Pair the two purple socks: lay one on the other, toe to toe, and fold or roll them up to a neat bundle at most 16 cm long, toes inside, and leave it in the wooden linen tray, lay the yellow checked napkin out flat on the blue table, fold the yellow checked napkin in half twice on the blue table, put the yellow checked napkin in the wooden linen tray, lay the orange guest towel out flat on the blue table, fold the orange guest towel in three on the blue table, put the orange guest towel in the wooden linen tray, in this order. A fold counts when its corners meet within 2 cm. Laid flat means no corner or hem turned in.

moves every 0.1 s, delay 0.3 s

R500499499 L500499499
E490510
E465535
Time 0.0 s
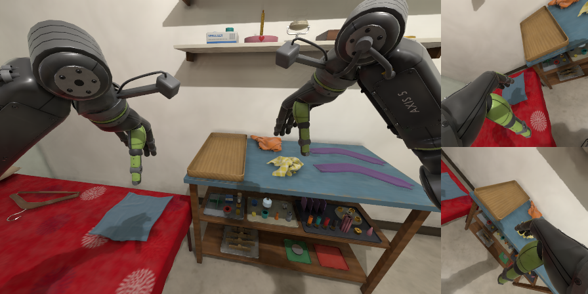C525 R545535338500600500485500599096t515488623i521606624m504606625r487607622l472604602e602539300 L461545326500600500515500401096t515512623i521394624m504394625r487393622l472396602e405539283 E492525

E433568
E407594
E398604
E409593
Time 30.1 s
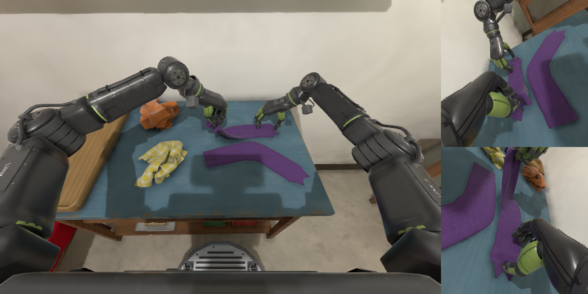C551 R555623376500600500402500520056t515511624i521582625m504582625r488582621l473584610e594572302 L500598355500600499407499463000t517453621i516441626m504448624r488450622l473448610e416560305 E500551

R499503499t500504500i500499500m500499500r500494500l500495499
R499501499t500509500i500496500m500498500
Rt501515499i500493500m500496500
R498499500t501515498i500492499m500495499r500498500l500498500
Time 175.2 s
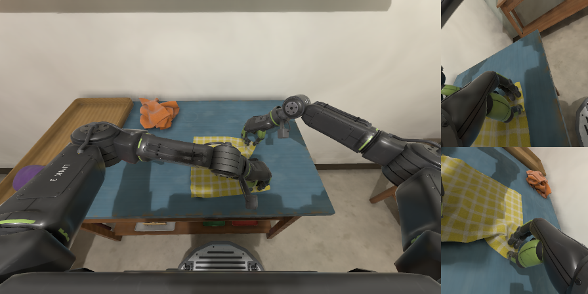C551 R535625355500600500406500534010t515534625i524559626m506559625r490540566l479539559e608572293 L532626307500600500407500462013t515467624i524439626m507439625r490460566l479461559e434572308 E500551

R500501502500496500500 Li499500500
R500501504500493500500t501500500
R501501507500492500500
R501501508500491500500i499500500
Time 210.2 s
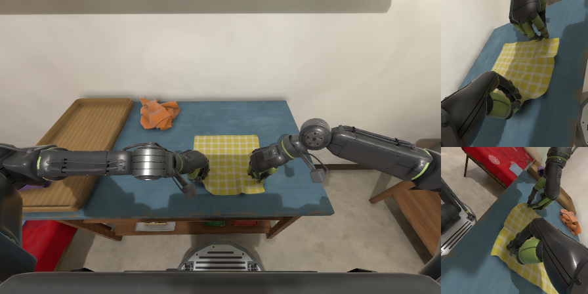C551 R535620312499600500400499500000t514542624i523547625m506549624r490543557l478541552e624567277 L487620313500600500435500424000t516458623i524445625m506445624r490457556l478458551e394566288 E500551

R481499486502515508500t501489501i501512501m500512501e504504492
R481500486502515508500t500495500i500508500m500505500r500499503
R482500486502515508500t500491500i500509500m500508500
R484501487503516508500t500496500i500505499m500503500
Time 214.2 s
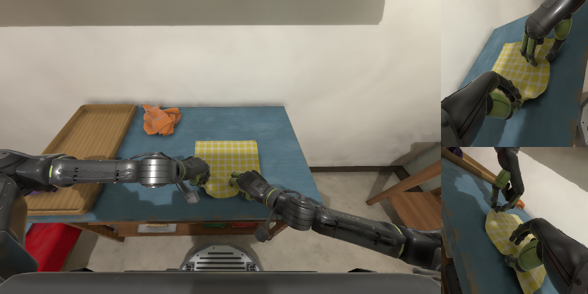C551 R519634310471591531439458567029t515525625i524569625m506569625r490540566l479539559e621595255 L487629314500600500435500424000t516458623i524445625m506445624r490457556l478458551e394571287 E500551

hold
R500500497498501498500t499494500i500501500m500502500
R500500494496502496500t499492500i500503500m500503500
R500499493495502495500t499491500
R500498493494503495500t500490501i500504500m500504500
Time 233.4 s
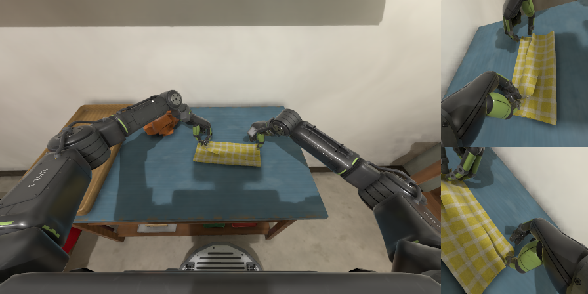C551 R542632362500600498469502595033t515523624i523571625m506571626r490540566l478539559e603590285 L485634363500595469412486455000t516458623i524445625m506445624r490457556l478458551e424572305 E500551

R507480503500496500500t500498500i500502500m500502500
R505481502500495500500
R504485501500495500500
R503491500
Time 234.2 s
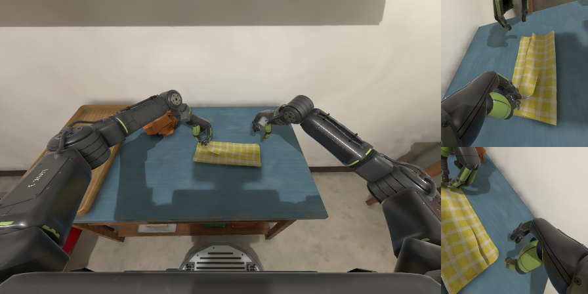C551 R546622366500600500459500591039t514520624i523574625m506574626r490540566l478539559e606585287 L485633363500595469412486455000t516458623i524445625m506445624r490457556l478458551e424572305 E500551

R491498492503499501500t501499500 L499494497500494502500
R488498490504499501500 L499492496500492503500
R486497489503499501500i500501500m500501500 L499491495500492503500
R484497488503499502500t500499500 L499490494500492503500
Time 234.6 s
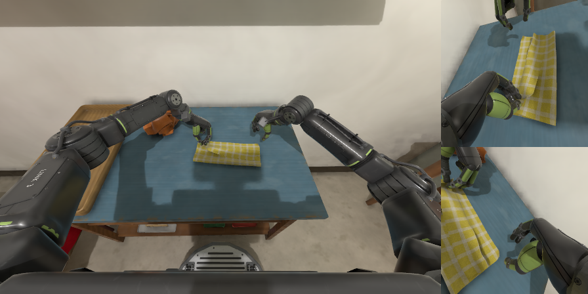C552 R544622364499600502458498591039t515520624i523574625m506574626r490540566l478539559e606586286 L485632362500595469414484451000t516458623i524445625m506445624r490457556l478458551e422571305 E500551

R483498487503499502500 L499490495500492502500e490489499
R483498487503499501500e498504499 L499489494500492502500
R483499487503499501500t500499500 L499489494500492502500
R483499488504499502500 L499490495500492503500
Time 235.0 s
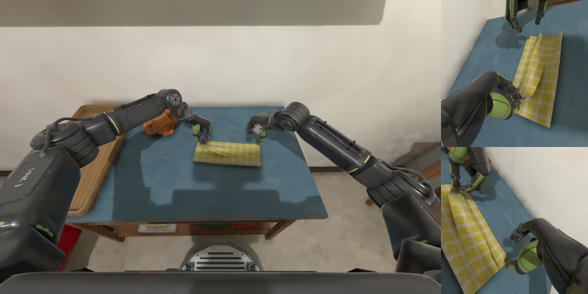C551 R537621359497600507457492590041t515519624i523575625m506575626r490540566l478539559e606588285 L484628360500595469423480440000t516458623i524445625m506445624r490457556l478458551e418567304 E500551

R482502488504499502500i500501500 L499492495500492503500
R481503488504499502500 L500492496500492503500
R481504487503499502500t500499500m500501500 L499494497500493502500
R481505488503499502500 L499496498500496501500
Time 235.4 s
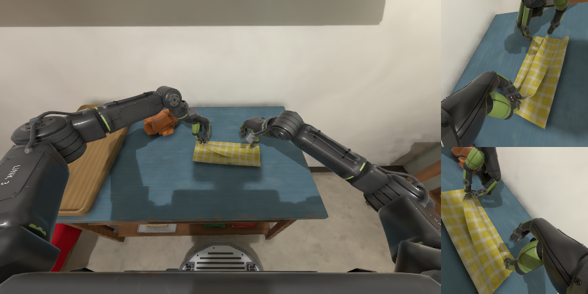C551 R530621355494599512456487589042t515518624i523575625m506575626r490540566l478539559e605591284 L484625359500595469430478432000t516458623i524445625m506445624r490457556l478458551e415563304 E500551

R481507488504499502500
R482507489504499502500
R483506490504499502500t500499500i500501500
R486505492504499502500
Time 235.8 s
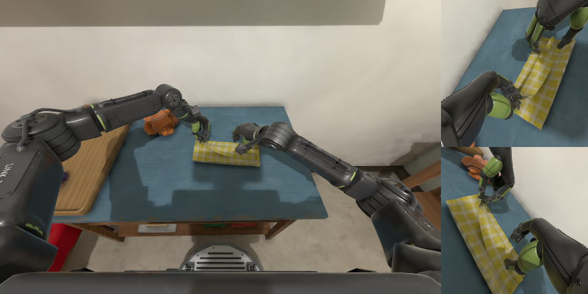C551 R521625350491598518455480587043t515518624i523576625m506576626r490540566l478539559e602596282 L484624358500595469435476427000t516458623i524445625m506445624r490457556l478458551e414561303 E500551

R489504493503499502500
R494502495502499501500
hold
hold
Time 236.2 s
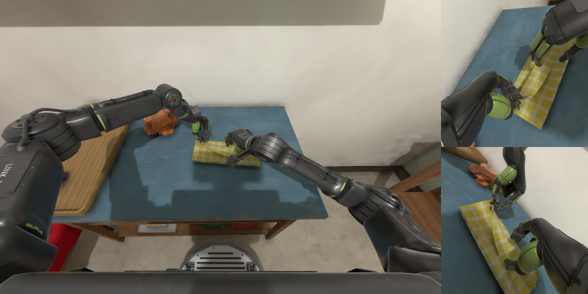C551 R515627347488597522455475585045t515517624i523577625m506576626r490540566l478539559e599600280 L484624358500595469435476428000t516458623i524445625m506445624r490457556l478458551e414561304 E500551

hold
hold
hold
R501499499
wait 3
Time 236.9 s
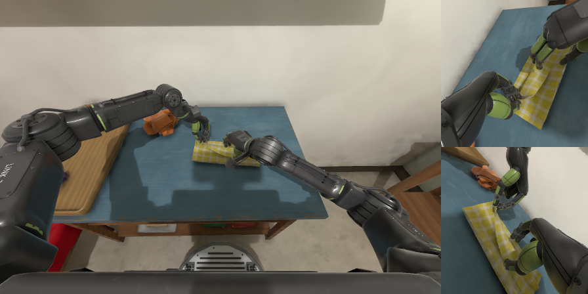C551 R515627347488597523454474585045t515517624i523577625m506576626r490540566l478539559e599600280 L484624358500595469435476428000t516458623i524445625m506445624r490457556l478458551e414561304 E500551

L500498499500493502500
L500498500500487503500
L500498500499484503500
L500498500499484504500
L501498500499485504500
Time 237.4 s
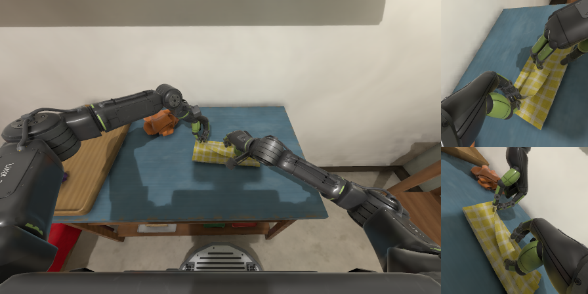C551 R515627347488597523454474585045t515517624i523577625m506576626r490540566l478539559e599600279 L484623358501595469443475422000t516458623i524445625m506445624r490457556l478458551e414560304 E500551

L501498500499485503500
L501498501499485503500
L501497501499485504500
L501498500499485504500
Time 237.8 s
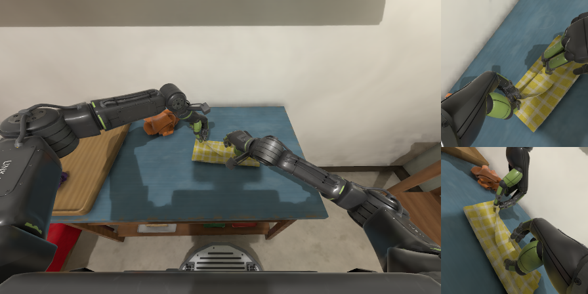C551 R515627347488597523454474585045t515517624i523577625m506576626r490540566l478539559e599600279 L484623358504594467464471411000t516458623i524445625m506445624r490457556l478458551e415558304 E500551

L501498500499485503500
L500498500499485503500
L500497500499485504500e510493505
L501497500499484504500
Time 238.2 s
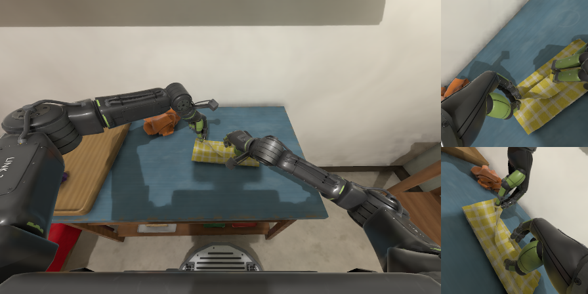C551 R515627347488597523454474585045t515517624i523577625m506576626r490540566l478539559e599600279 L485623359507594467487468406000t516458623i524445625m506445624r490457556l478458551e417557306 E500551

L501497501499484503500
R500499499 L501498500499485503500
L501498500499485504500
L500498499499485504500
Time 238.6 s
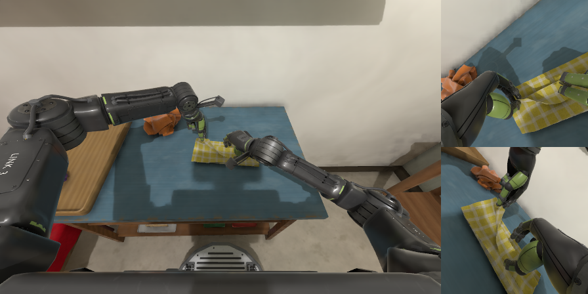C551 R515627347488597523454474585045t515517624i523577625m506576626r490540566l478539559e599601279 L485622360510594467511466406000t516458623i524445625m506445624r490457556l478458551e421555308 E500551

L500498499499486503500
L500498499500491502500m500504499
hold
L500499499500500500500
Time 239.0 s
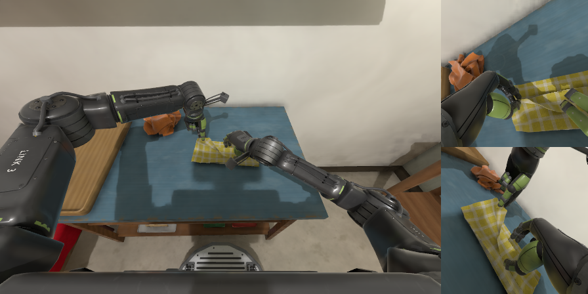C551 R515627347488597523454474585045t515517624i523577625m506576626r490540566l478539559e599601279 L485622360512594468530466411000t516458623i524445625m506445624r490457556l478458551e425554309 E500551

Li499506498
hold
hold
Lt500491497m499504498
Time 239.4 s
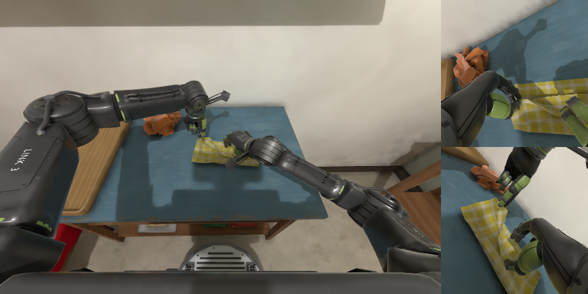C551 R515627347488597523454474585045t515517624i523577625m506576626r490540566l478539559e599601279 L486622360512594469535466413000t516458623i524445625m506445624r490457556l478458551e426554309 E500551

hold
R499499500501501500500t500495500i500504500m500505500
R495499501504506501500
R490499502507510501500t500494500i500506500m500506500
R486499503508512502500t500494500i500506500m500506500 L499499499
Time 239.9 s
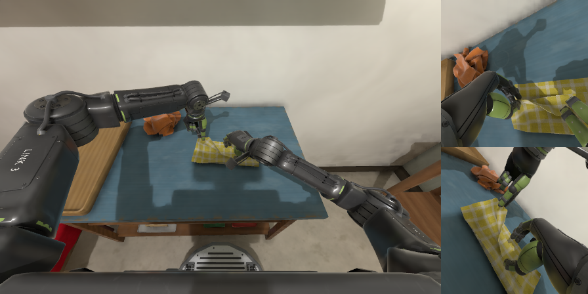C551 R515627347488597523455474585046t515516624i523578625m506577626r490540566l478539559e599601279 L486622360512594469535466413000t516458623i524445625m505445624r490457556l478458551e426554309 E500551

R483500505508512502500t500494500i500506500m500506500
R482500506508512502500t500493500i500507500m500507500e471516500
R482500506508512502500
R484499506508512502500t500492500i500508500m500508500
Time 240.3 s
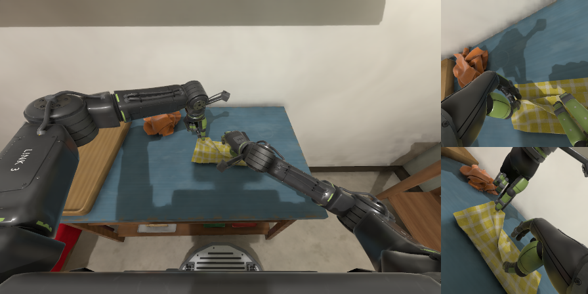C551 R510627349490593535470464588062t515508624i523585625m506585626r490540566l478539559e590608277 L485622360512594469535466413000t516458623i524445625m505445624r490457556l478458551e426554309 E500551

R486500506508512502500
R489500507508512502500t500491500i500508500m500508500
R493500508507511501500
R497499509505507500500
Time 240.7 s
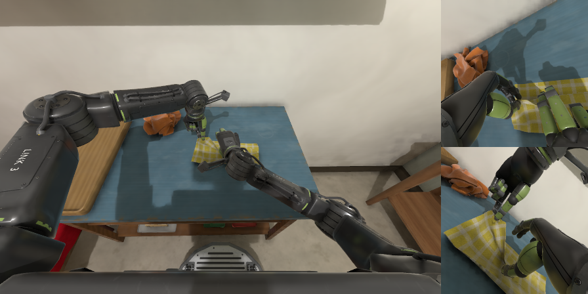C551 R503627353494588547487453587079t515500624i524594626m507594626r490540566l478539559e577614276 L486621360512594469535466413000t516458623i524445625m505445624r490457556l478458551e426554309 E500551

R500499510502503500500
R501499511
R501499511500501501500
R502500511
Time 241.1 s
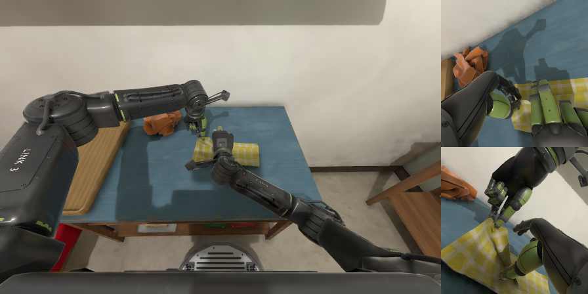C551 R502627357499585553497447585090t515494624i524599625m507599626r490540566l478539559e570615276 L486621360512594469535466413000t516458623i524445625m505445624r490457556l478458551e426554309 E500551

R502500510500501500500e498495507
R502500507
R503500504500501500500t500503500i500498500
R506501502499499500500t501505501m500498500
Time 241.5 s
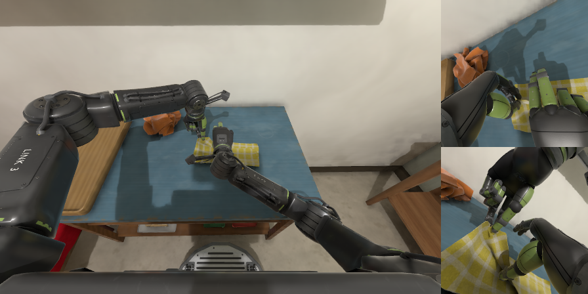C551 R502628362499585553499447585090t515494624i524599625m507599626r490540566l478539559e569614278 L486621360512594469535466413000t516458623i524445625m505445624r490457556l478458551e426554309 E500551

R508500500497497500500t500504500i500496500m500496500
R512500498497496500500t500504500i500496500
R514501498497495500500i500496500m500496500
R515501497496495500500t500503500i500496500m500496500
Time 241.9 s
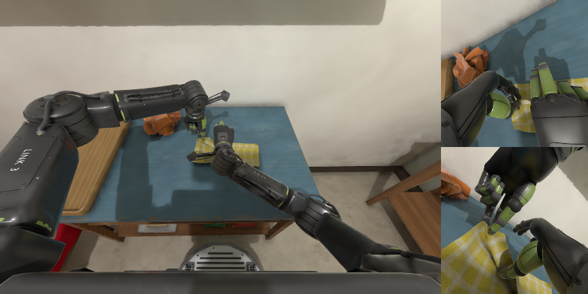C551 R504628364499585552498448585085t515497625i524597626m507598626r490540566l478539559e571613279 L486622360512594469535466413000t516458623i524445625m505445624r490457556l478458551e426554309 E500551

R515501498496495500500t500508500i500496500m500491500
R513500498497495499500t500503500i500496500m500496500
R510500498497496499500t500503500i500496500m500495500
R505499499t500502500i500496500
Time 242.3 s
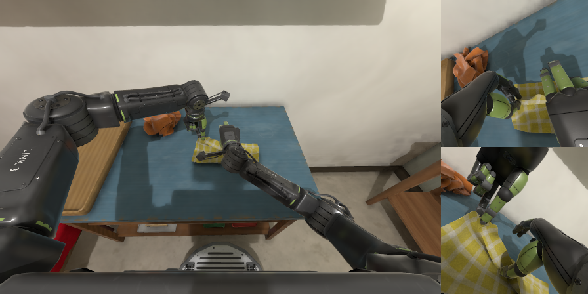C551 R509629363496588547492453588076t515501625i523592626m506592626r490540566l478539559e579612278 L485622360512594469535466413000t516458623i524445625m505445624r490457556l478458551e426554309 E500551

Ri500497500
Rt500502500
Rm500498499
Rt500499500m500499500
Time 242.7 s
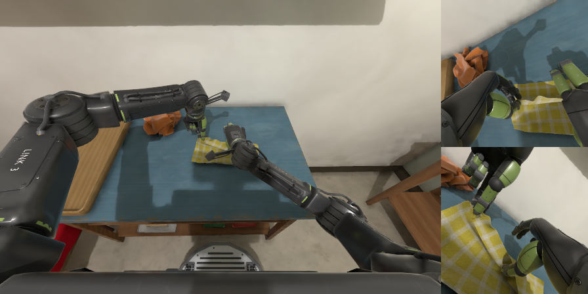C551 R513629363494590544487456589065t515506625i523586626m506586626r490540566l478539559e583610279 L485622360512594469535466413000t516458623i524445625m505445624r490457556l478458551e426554309 E500551

Rt500502500i500498500m500498500
R501499499t500499500i500499500
R505500498t500503500i500498500
R509500497499500500500t500503500i500497500m500497500
R512500496e513496499
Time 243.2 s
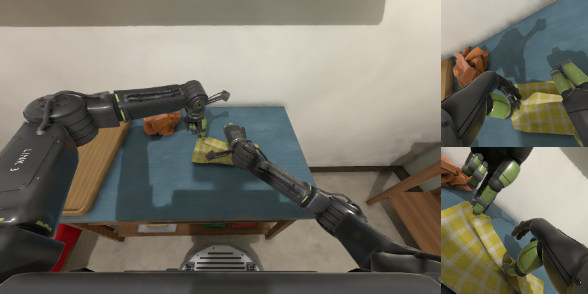C551 R513629363494590544487456589062t515507625i523585626m506584626r490540566l478539559e583610279 L485622360512594469535466413000t516458623i524445625m505445624r490457556l478458551e426554309 E500551

R514501495499500500500t500503500i500496500m500496500
R515501495498500500500t500503500
R515501495t500503500i500496500m500496500
R515501496t500504500
